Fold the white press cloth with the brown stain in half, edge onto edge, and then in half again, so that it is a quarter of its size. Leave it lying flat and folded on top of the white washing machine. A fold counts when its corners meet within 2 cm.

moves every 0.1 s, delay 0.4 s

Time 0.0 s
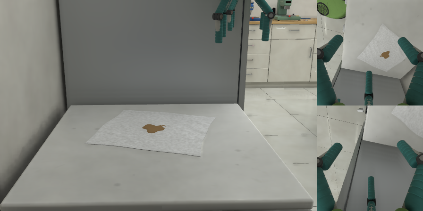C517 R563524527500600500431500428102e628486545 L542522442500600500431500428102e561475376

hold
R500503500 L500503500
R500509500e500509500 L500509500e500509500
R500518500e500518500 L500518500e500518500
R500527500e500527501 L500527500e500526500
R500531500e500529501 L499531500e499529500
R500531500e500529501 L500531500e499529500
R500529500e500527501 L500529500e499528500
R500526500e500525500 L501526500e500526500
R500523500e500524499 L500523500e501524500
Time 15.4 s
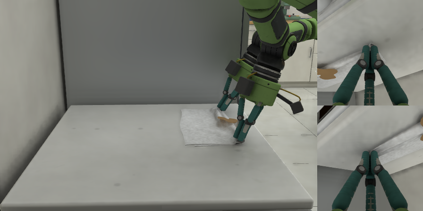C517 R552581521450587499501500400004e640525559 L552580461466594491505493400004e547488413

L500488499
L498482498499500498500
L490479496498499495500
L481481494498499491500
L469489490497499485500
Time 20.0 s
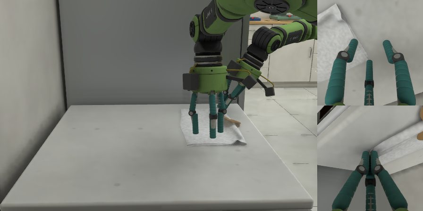C517 R552581521450587499501500400004e640525559 L533574453503599485507485401054e548494398

L499515503500493500500
L499512501
L499509500
L500505500
hold
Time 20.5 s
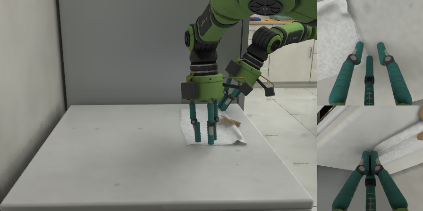C517 R552581521450587499501500400004e640525559 L532580455506599486522484404031e546494402

L500504500500500499500
hold
hold
L500504498500503499525
L500504496500506500500
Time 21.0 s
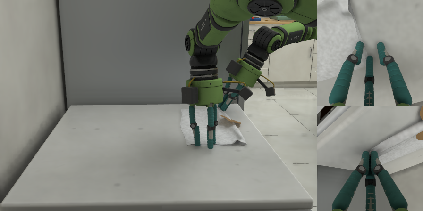C517 R552581521450586499501500400004e640525559 L532582455505599486524485404031e545495403

L500505494499510500500e499505494
L500504493499512500500
L500502493499511500500
L501499494499509500500
L501491495499506500500
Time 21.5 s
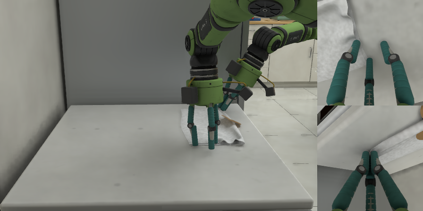C517 R552581521450586499501500400004e640525559 L532582455505599486521485403054e546495402

L500483497
L500478499
L500479500
L500487500
L500494500
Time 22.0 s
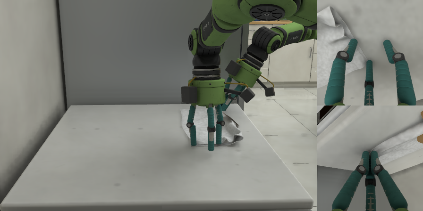C517 R552581521450587499501500400004e640525559 L532581453503599485508485401056e546496400

hold
hold
L503498509503507499460
L507497518506515498460
L512495529511525498460
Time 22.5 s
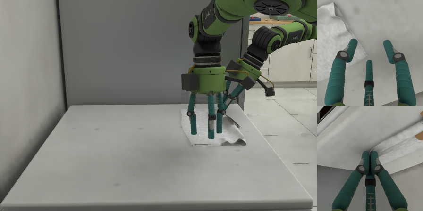C517 R552581521450587499501500400004e640525559 L532574453503599485507485401056e547494398

L514494536513530498469
L516493540515534499500
L516493541515535501500
L517494542515536502500
L517495542515536504500
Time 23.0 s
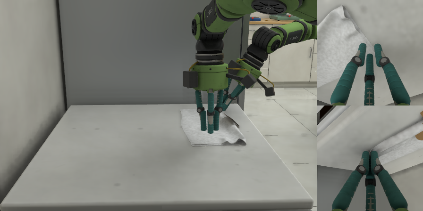C517 R552581521450587499501500400004e640525559 L534573459502600492489492401013e547494399

L516498542515536505500
L516500542515535506500
L516502542515535508500e494506513
L516502542515534509500
L515505538514531510500
